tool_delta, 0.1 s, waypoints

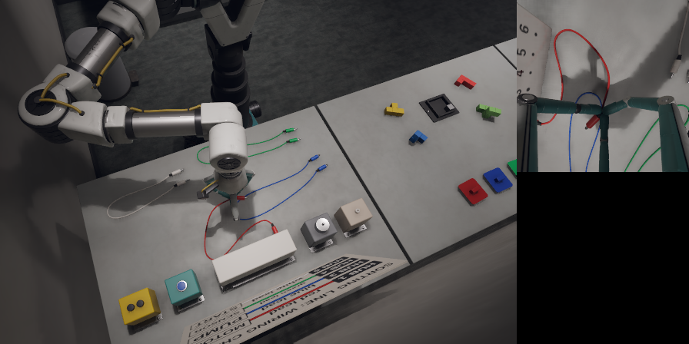R -31 876 324, 0 100 -2, -19 2 98, 1, tips 0 -9 165, 5 3 165, -4 5 165. Base. Camera 910, 4 90 43, 100 -5 0

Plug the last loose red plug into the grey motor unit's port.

R407492501502498542499t500507496i492495495m505494496 B500500500
